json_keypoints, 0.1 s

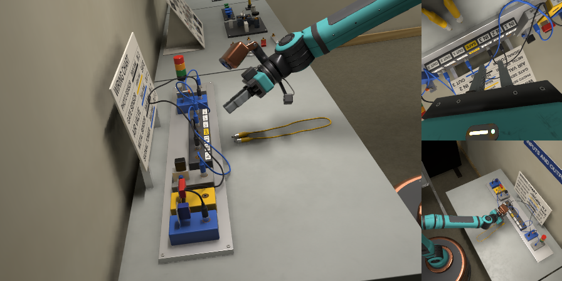R 657 -273 120, 88 -4 -47, 19 94 28, 27. Camera 1005 703 627, -24 -83 -50, -93 35 -14
{"arm": {"points": [550.6, -268.3, 175.9, 652.0, -295.4, 113.1, 661.0, -250.8, 126.3]}}

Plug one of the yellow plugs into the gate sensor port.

{"arm": {"points": [538.9, -269.7, 184.9, 637.2, -291.3, 115.2, 649.9, -251.1, 136.8]}}
